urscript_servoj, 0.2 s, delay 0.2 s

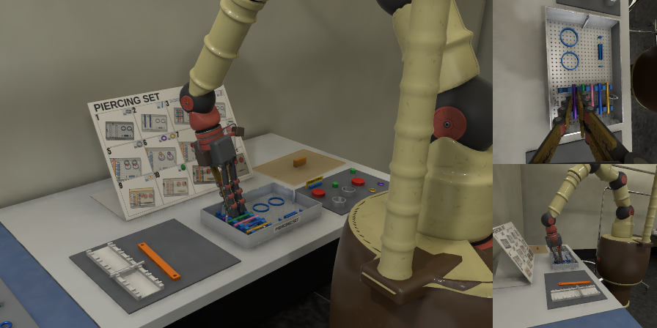R joints -17 29 34 86 -10 48 -75, 524 110 35, -23 -20 -95, -95 -14 27, 11. Torso joints 298. Base. Camera -428 726 605, 77 -52 -37, -56 -83 2
servoj([-0.2890, 0.5075, 0.5944, 1.4941, -0.1740, 0.8370, -1.3157])
rq_move(234)
set_torso([0.298])
set_base([0.000, 0.000, 0.0000])

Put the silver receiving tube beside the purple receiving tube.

servoj([-0.2918, 0.4891, 0.5875, 1.5027, -0.1710, 0.8538, -1.3178])
